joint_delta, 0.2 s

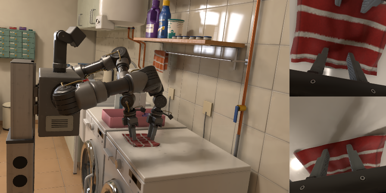R joints 107 -4 -119 72 -68 35 -15, 549 -27 871, -16 1 -99, 0 -100 -1, 39. L joints 119 -10 -118 110 -55 6 27, 444 -24 873, 20 0 -98, 1 -100 0, 42. Torso joints 636. Base. Camera -46 -1429 1375, 35 92 -18, 94 -34 8

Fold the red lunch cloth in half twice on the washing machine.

R502502500503504485503500 L503502502501499502499500 B500500500
